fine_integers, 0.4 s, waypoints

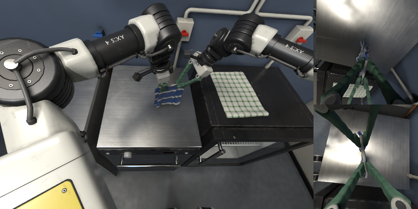R 701 97 1000, 1 44 -90, 95 26 14, 3. L 677 181 1000, 19 -16 -97, 95 26 14, 3. Camera 258 252 1498, 54 -7 -84, -2 -100 7
70083,9675,99981,-16779,-22764,-5343,284,67719,18073,100018,17699,22862,-234,304

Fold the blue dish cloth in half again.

69825,9563,99831,-16786,-22796,-5385,0,67410,18010,99870,17705,22848,-146,0
